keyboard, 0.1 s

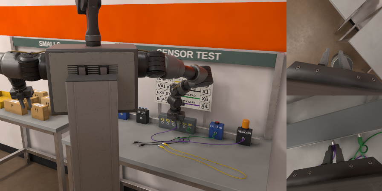R 232 707 1625, 15 94 30, 89 0 -46, 10. L -667 499 1423, 2 94 34, 99 -6 11, 28. Base. Camera 760, 0 29 96, 100 -1 0

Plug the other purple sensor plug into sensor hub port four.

R> d1 w3 x10
